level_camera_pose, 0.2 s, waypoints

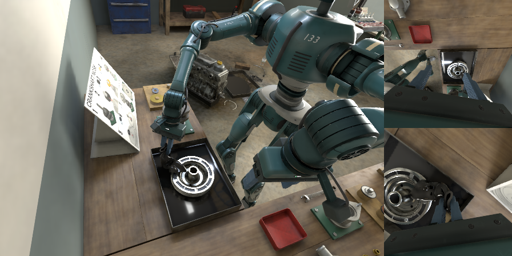R -36 619 497, -10 96 -27, -93 0 36, 12. L 198 366 224, -2 98 21, -100 0 -8, 76. Base. Camera 699, 7 70 71, 99 -11 0
R491655374490596473407500536012 L550591306498598521400500492076 B500500500

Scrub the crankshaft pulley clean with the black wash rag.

R490664375490596474407500536008
